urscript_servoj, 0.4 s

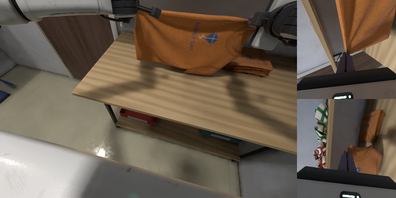R joints 107 44 -106 106 -148 61 -4, 686 -212 1090, 93 -5 -37, -37 2 -93, 3. L joints 101 37 -100 97 -152 75 -8, 709 230 1088, 90 26 -35, -37 2 -93, 3. Torso joints 330. Base. Head 14 54. Camera 141 18 1289, 56 14 -81, 25 -97 0
servoj([1.8752, 0.7748, -1.8539, 1.8428, -2.5778, 1.0694, -0.0767]) # right
rq_move(248) # right
servoj([1.7551, 0.6430, -1.7378, 1.6947, -2.6472, 1.3019, -0.1468]) # left
rq_move(249) # left
set_torso([0.330])
set_base([0.000, 0.000, 0.0000])
set_head([0.2500, 0.9508])

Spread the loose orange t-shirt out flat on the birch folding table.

servoj([1.8426, 0.8026, -1.8902, 1.9526, -2.6682, 1.1393, 0.0242]) # right
rq_move(255) # right
servoj([1.7137, 0.6657, -1.7643, 1.7819, -2.7107, 1.3589, -0.0720]) # left
rq_move(255) # left
set_torso([0.331])
set_head([0.2476, 0.9502])
